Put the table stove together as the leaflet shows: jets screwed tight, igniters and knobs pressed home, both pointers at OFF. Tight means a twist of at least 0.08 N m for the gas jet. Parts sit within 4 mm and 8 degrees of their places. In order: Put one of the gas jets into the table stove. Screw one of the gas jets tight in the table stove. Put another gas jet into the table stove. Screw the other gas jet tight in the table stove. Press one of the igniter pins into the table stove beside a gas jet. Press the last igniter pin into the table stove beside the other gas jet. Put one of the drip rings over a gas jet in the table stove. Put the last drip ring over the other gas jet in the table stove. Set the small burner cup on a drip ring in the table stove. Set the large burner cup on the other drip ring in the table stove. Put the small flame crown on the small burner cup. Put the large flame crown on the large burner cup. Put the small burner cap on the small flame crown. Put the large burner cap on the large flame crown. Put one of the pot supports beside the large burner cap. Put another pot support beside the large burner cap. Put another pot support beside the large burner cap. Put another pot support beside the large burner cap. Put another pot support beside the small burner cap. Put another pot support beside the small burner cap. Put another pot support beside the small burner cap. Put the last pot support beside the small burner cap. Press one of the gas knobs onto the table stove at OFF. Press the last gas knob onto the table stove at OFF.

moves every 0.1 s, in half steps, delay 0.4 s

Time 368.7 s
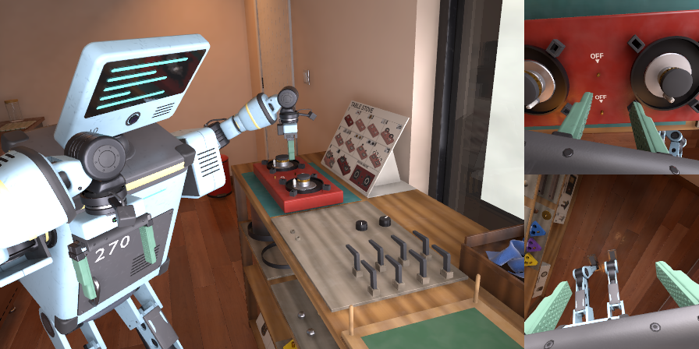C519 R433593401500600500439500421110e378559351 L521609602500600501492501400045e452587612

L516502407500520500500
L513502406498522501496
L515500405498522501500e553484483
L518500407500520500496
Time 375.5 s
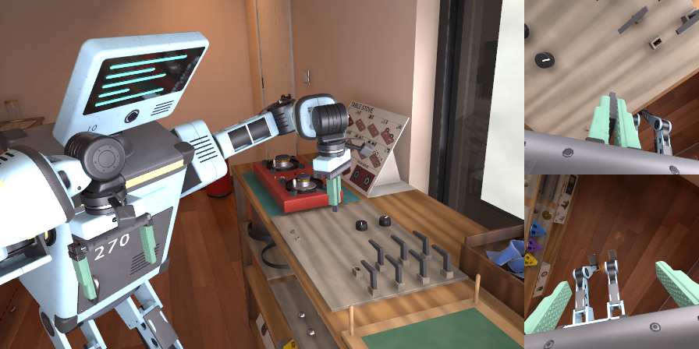C519 R433593401500600500439500421110e378558351 L538606494503600498445500416008e513564567

L479500573501460502500
L481498573503460501500
L481498573503462501500
L481500573500462500500
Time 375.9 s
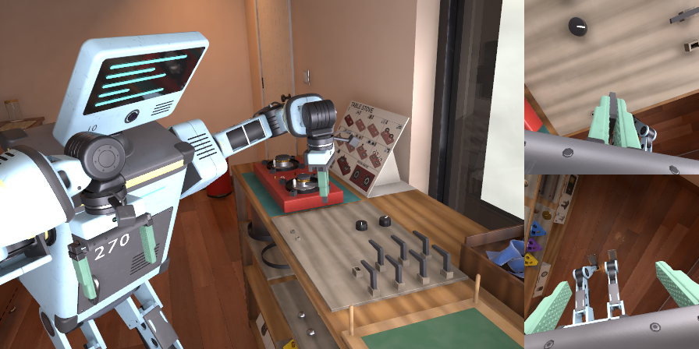C519 R433593401500600500439500421110e378558351 L534606509503600498471499404008e506570580

L481500573500462500500
L479502573501460502500
Re501500502 L481502573501462502500e455536535
L484500567501464502500e453518536
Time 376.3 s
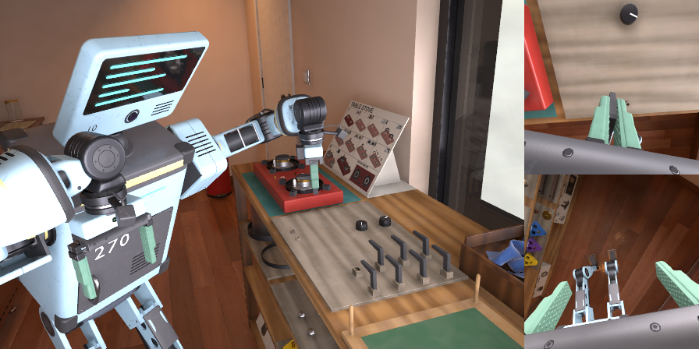C519 R433593401500600500439500421110e378558351 L530606525504600500500500400008e498578591

L484498561501468502500e453504534
Re504506499 L484496561500468500500e446496532
Re506512498 L482498568502464499500e438496535
L481496571502462499500e435496532
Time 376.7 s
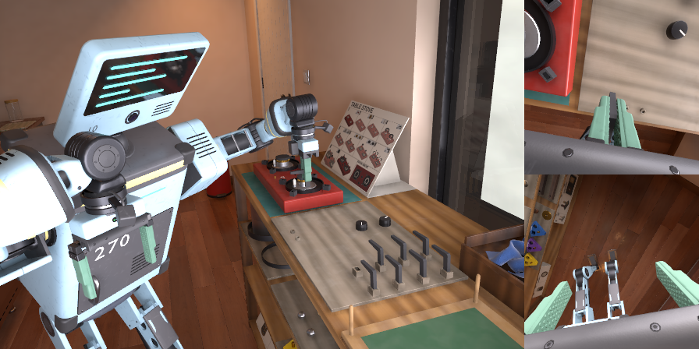C519 R433593401500600500439500421110e378558351 L526606539503600500525499403008e490585597

L479496571500460500500e435496527
L481496571498460501500e435496525
L481498571501462502500
L481498571501462502500e440496517
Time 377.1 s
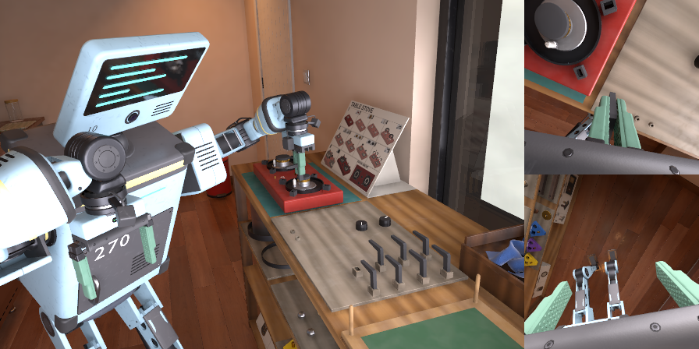C519 R433593401500600500439500421110e378559351 L522606555503600501552500415008e475585606

L481502571500460500500
L481500571500460500500
L481500573500462500500e446496509
Re496494499 L482502574500462500500
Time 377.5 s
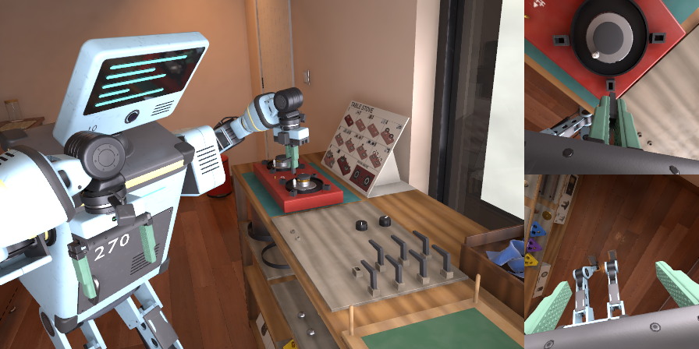C519 R433593401500600500439500421110e378559351 L518605570501600501575500434008e461584610

L481500573500462500500
L481500573500460500500
L481502573500460500500
L481500573500462500500e460488500
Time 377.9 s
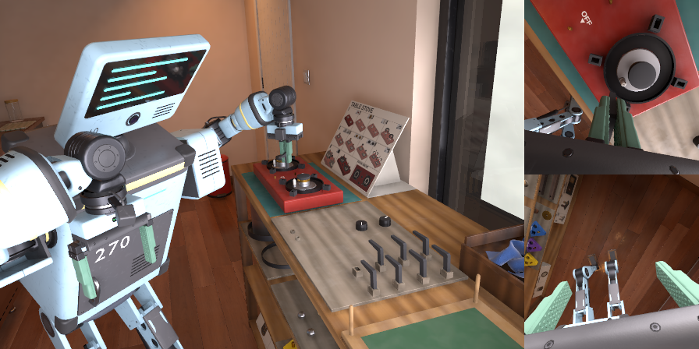C519 R433593401500600500439500421110e378559351 L514605586501600501591500458008e449584612

L479500571500462500500
L477498572500460500500
L479498573500460500500
L481500573501462502500
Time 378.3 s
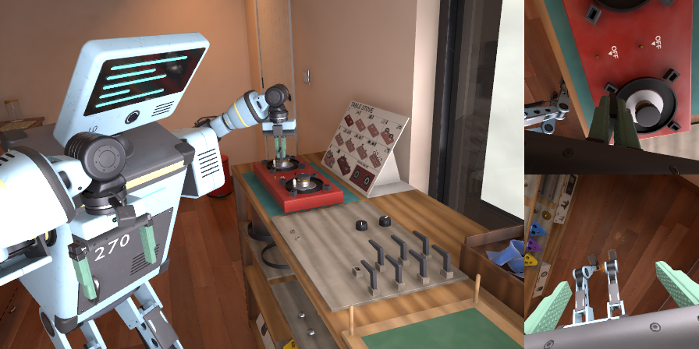C519 R433593401500600500439500421110e378559351 L510606601501600501599500486008e441583613

L482500570502462499500
L481498571502460499500
L481498573500460500500
L481500573500462500500
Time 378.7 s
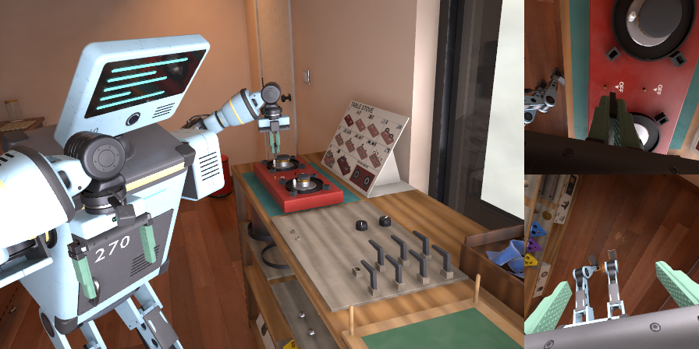C519 R433593401500600500439500421110e378559351 L505605617500600500599500516008e435582613

L481502573502462499500e501502502
L479502573502462499500
L481502573500462500500
L482506570500460500500
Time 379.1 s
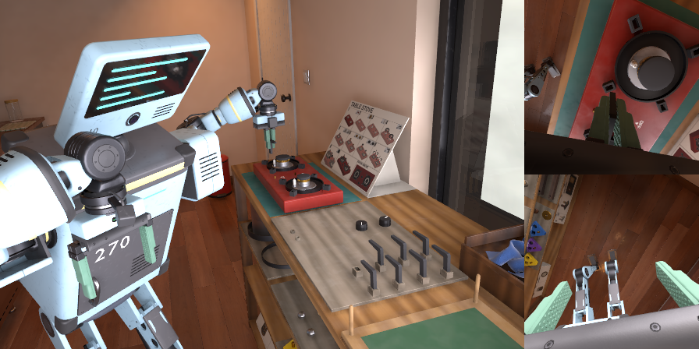C519 R433593401500600500439500421110e378559351 L501605632500600500590500544008e433580612

L486510562502460499500
L489526546502464499500
L494546525500470500500
L497550510500476500500
